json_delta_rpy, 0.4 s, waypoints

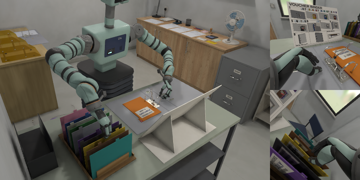R 616 -510 976, 0 0 -100, 99 -11 0, 14, tips 12 26 104, 17 53 105, 3 53 105. L 487 68 838, -12 -70 -70, -99 17 0, 13, tips 13 -26 105, 18 -52 105, 4 -53 105. Base. Camera 1146 -902 1601, -58 62 -53, 72 70 3

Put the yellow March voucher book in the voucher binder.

{"right": {"position": {"x": -0.5, "y": 1.5, "z": -8.0}, "rotation": {"roll": 0.0, "pitch": -0.1, "yaw": -0.1}, "grip": 0.12, "thumb": {"thumb_x": 0.0, "thumb_y": 5.0, "thumb_z": 0.0}, "index": {"index_x": 0.0, "index_y": -3.0, "index_z": 0.0}, "middle": {"middle_x": 1.0, "middle_y": -5.0, "middle_z": 0.0}}, "left": {"position": {"x": 0.2, "y": 0.3, "z": 0.2}, "rotation": {"roll": 0.4, "pitch": -0.3, "yaw": 0.0}, "thumb": {"thumb_x": -0.4, "thumb_y": 0.5, "thumb_z": 0.4}, "index": {"index_x": 0.0, "index_y": -0.2, "index_z": 0.1}, "middle": {"middle_x": 0.0, "middle_y": 0.8, "middle_z": -0.6}}, "base": {"forward": 0.3, "left": -0.3, "turn_left": 0.0}}
